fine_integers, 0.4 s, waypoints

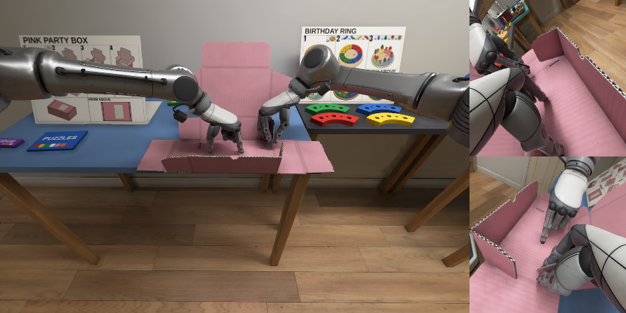R 634 -116 840, -21 -1 -98, 8 100 -3, 0, tips 17 42 133, 21 55 135, 6 56 134, -11 57 131. L 608 24 818, 0 0 -100, -7 100 0, 53, tips 11 -3 135, 16 -96 138, 7 -48 69, -11 -46 62. Base. Head 0 41. Camera 138 -1 1206, 75 0 -66, 0 -100 0
63402,-11624,83985,-1264,-29249,346,0,1719,4196,13348,2083,5493,13536,559,5649,13422,-1132,5687,13141,60773,2366,81809,-1176,31351,25,5257,1074,-338,13517,1593,-9645,13800,685,-4786,6917,-1108,-4563,6167,0,0,0,-12,7205

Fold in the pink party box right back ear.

63012,-10945,83312,-3365,-30363,897,0,1769,6894,12141,2111,3673,12707,549,5060,13118,-1085,5071,12881,60744,2544,80929,-1188,31406,50,5102,975,-342,13516,1692,-9821,13703,682,-4868,6869,-1098,-4646,6111,0,0,1,-7,7206
